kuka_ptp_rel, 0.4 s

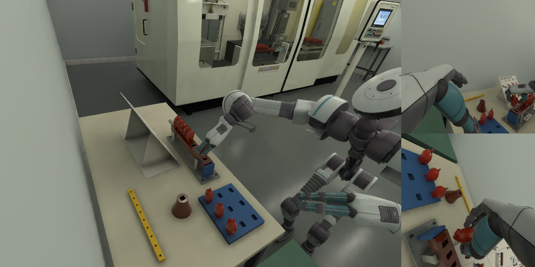R joints 103 63 -50 119 50 -90 14, 744 -369 170, 18 -46 -87, 94 34 1, 38, tips 21 27 153, 34 86 155, 9 86 154. L joints 86 38 -14 118 76 -71 44, 711 103 321, 8 -76 -65, -89 24 -39, 119, tips 21 14 152, 30 -130 154, 6 -130 154. Torso joints 311. Base. Camera 1212 187 769, -50 -64 -58, -82 56 9

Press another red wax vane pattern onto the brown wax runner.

R: PTP_REL {A1 -0.13, A2 2.15, A3 0.75, A4 -4.00, A5 -4.30, A6 -5.93, A7 5.90}
R: GRIP(23.4)
L: PTP_REL {A1 0.02, A2 0.00, A3 0.00, A4 -0.05, A5 0.03, A6 0.00, A7 -0.03}
